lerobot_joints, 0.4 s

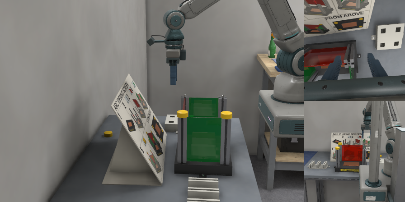R joints -24 24 -10 99 5 58 15, 542 149 258, 0 0 -100, -3 -100 0, 56. Torso joints 614. Base. Camera 495 1586 619, 9 -95 -30, -100 -9 -2
{"j1.pos": -24.4, "j2.pos": 24.0, "j3.pos": -9.5, "j4.pos": 98.6, "j5.pos": 4.7, "j6.pos": 57.6, "j7.pos": 15.1, "grip.pos": 51, "t1.pos": 613.8, "forward.pos": 0.0, "left.pos": 0.0, "turn_left.pos": 0.0}

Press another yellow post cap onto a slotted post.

{"j1.pos": -16.8, "j2.pos": 23.3, "j3.pos": -10.9, "j4.pos": 100.1, "j5.pos": 5.2, "j6.pos": 56.9, "j7.pos": 6.0, "grip.pos": 51, "t1.pos": 613.8, "forward.pos": 0.0, "left.pos": 0.0, "turn_left.pos": 0.0}
